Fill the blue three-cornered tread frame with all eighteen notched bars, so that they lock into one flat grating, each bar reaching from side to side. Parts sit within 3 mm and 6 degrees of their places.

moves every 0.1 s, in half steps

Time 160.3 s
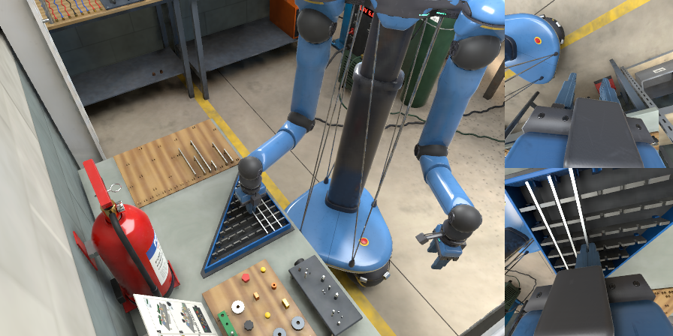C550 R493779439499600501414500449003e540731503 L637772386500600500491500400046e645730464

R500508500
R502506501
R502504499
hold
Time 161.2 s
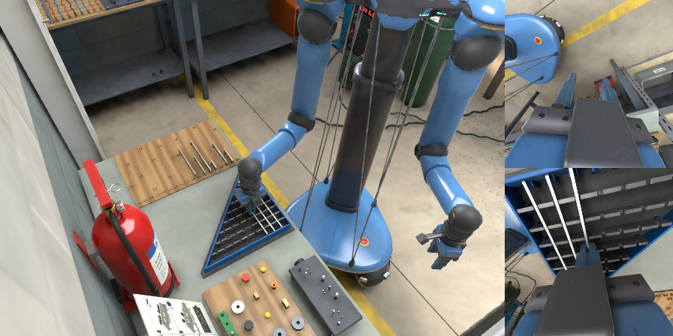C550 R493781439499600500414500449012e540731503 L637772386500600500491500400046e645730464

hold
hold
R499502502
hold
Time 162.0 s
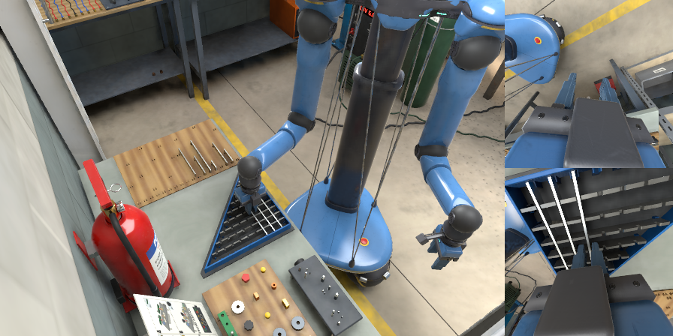C550 R493779439500600500414500449013e540731503 L637772386500600500491500400046e645730464

R482466526
R462474551
R446486576
R436494589
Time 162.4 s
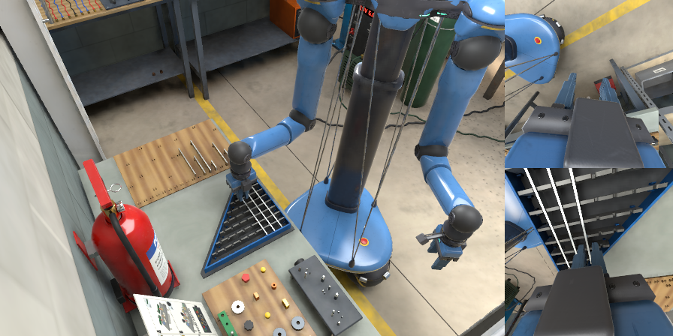C550 R484774452500600499414500449013e541731506 L637772386500600500491500400046e645730464

R430498596
R429500600
R429500600
R427500599
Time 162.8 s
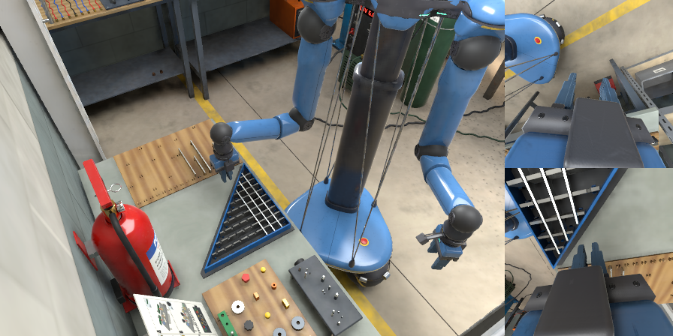C550 R468774474501600499414500449013e540731507 L637772386500600500491500400046e645730464

R427500599
R426500601
R426502601
R427502599
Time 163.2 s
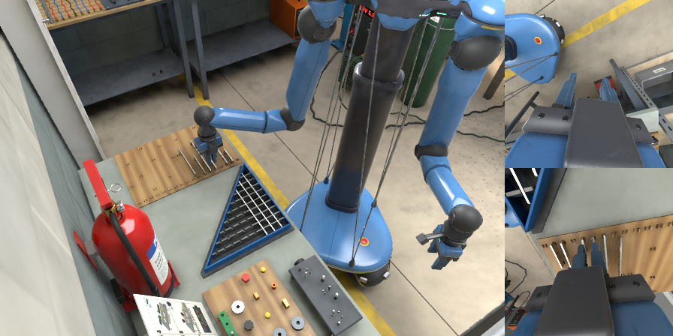C550 R452774496500600499414500449013e531730507 L637772386500600500491500400046e645730464

R430502594
R444508577
R458514558
R476520532
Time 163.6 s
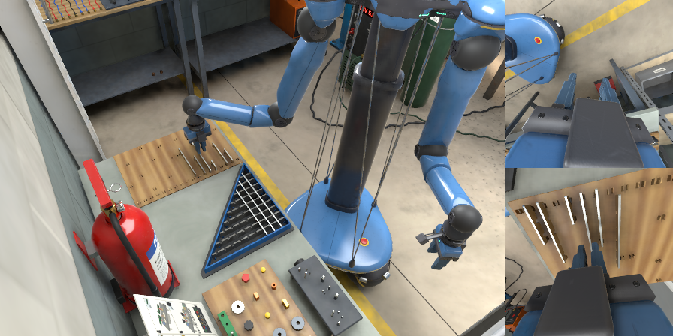C550 R441777511500600499414500449013e521728509 L637772386500600500491500400046e645730464

R488520513
R497516503
R498508499
R500504500
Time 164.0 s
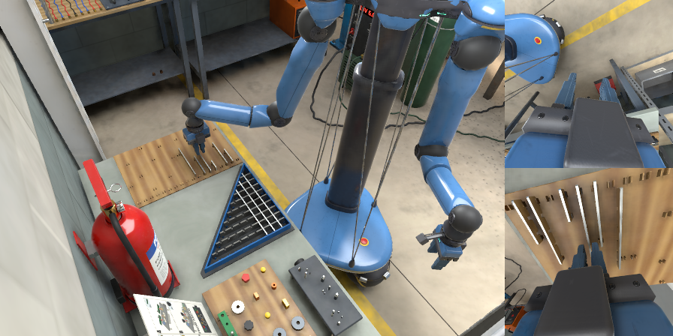C550 R440780512500600500414500449013e520728510 L637772386500600500491500400046e645730464

hold
hold
hold
R500504500
R501510498
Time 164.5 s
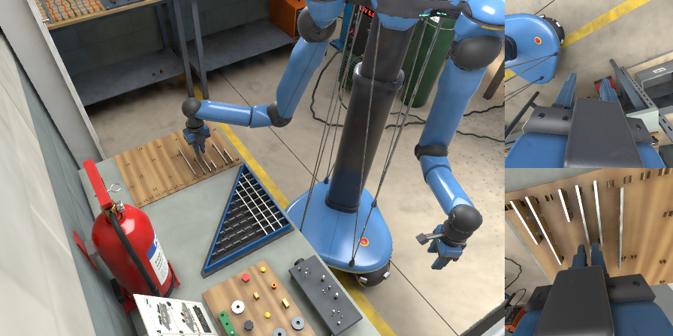C550 R440780512500600500414500449013e520728510 L637772386500600500491500400046e645730464

R501518498
R500522500
R500518500
R500510500
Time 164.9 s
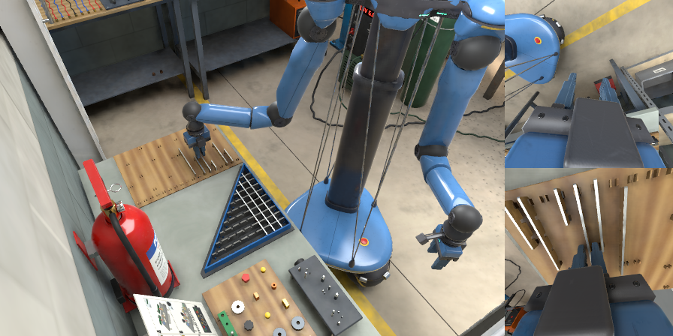C550 R440784511500600500414500449013e520728510 L637772386500600500491500400046e645730464

hold
hold
hold
R500500500500500500487
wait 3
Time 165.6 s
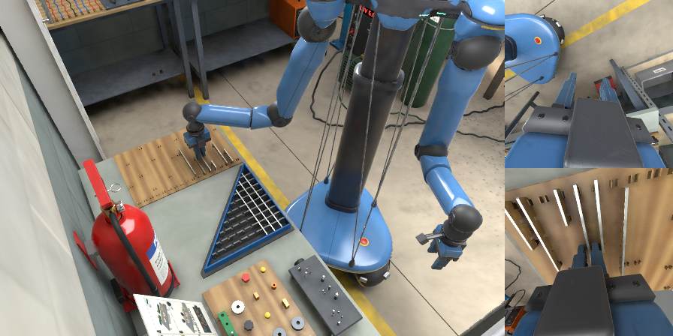C550 R440785511500600500414500449006e520728510 L637772386500600500491500400046e645730464

hold
hold
R499494502
R499486502
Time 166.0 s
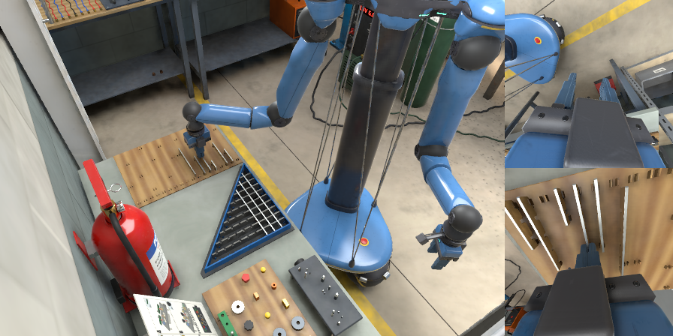C550 R440784512500600500414500449003e520728510 L637772386500600500491500400046e645730464

R500474500
R500460500
R500458500
R500466500
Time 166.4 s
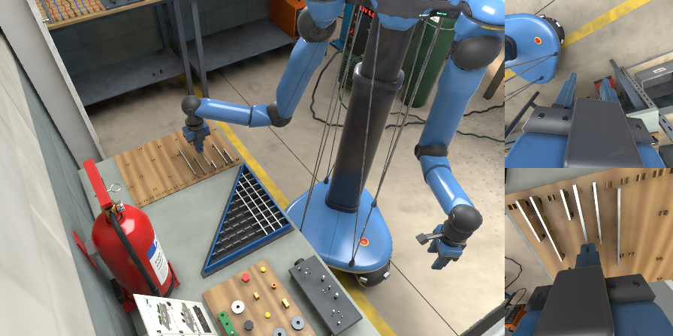C550 R440776512500600500414500449003e520728510 L637772386500600500491500400046e645730464

R500480500
hold
R500498500
hold
hold
